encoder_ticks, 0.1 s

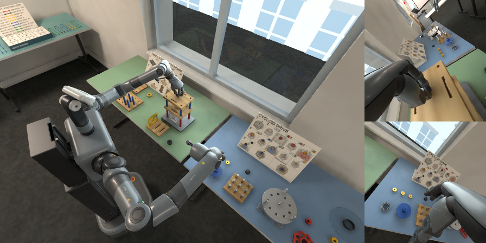R joints 69 108 -66 106 -83 54 -162, 539 -360 305, 0 0 -100, 100 0 0, 96, tips 17 -13 122, 29 106 123, 6 107 125, -18 107 121. L joints 52 46 -19 89 81 -84 -28, 660 182 283, 9 -4 -100, -43 90 -8, 0, tips 17 -38 123, 24 -48 121, 6 -61 125, -14 -43 57. Torso joints 591. Base. Camera 140 -670 1207, 35 52 -78, 85 -52 3
2836,3282,1303,3249,1104,2657,210,96,17,-13,122,29,106,123,6,107,125,-18,107,121,2638,2570,1826,3064,2970,1097,1724,0,17,-38,123,24,-48,121,6,-61,125,-14,-43,57,591,0,0,2048

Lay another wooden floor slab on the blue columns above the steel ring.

2835,3283,1302,3250,1105,2657,210,96,17,-13,122,29,106,124,6,107,125,-18,107,121,2631,2570,1826,3066,2968,1102,1721,0,20,-64,111,23,-41,118,6,-39,112,-13,-42,56,592,0,0,2048
